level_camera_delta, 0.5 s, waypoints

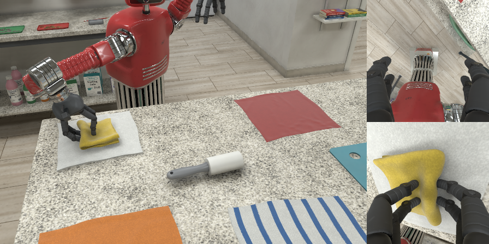R -335 638 912, 30 95 9, -91 31 -27, 30, tips 19 -23 146, 18 22 146, -18 23 146, -18 -22 146. L 100 396 1368, 0 100 0, -54 0 -84, 126, tips 18 74 147, 18 -74 147, -18 -74 147, -18 74 147. Camera 1549, -1 55 83, 100 2 0

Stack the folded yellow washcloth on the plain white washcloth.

R491495497499500501508t500496500i500504501m500504500r500494501 L500500500
